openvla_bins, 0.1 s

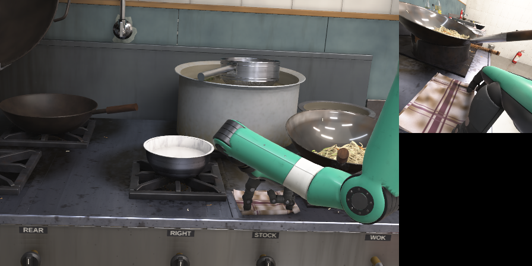R 187 192 1566, -5 82 57, 100 1 9, 64, tips 23 0 153, 22 114 155, 8 54 93. Camera 1442, 6 -96 -29

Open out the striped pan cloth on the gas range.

129 128 129 128 128 129 157 127 126 128 128 129 128 128 128 128
